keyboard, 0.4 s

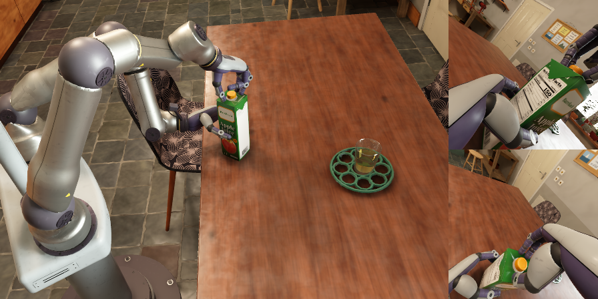R -38 709 955, 0 100 -1, 81 1 59, 39, tips 16 23 136, 25 79 138, 6 79 137, -11 31 88. L -37 844 957, 81 17 -56, -57 1 -82, 62, tips 16 -9 137, 26 -88 138, 6 -88 137, -15 -88 134. Camera 1697, -6 70 71, 100 8 0

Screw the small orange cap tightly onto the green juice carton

R> s1 q22 L> x15
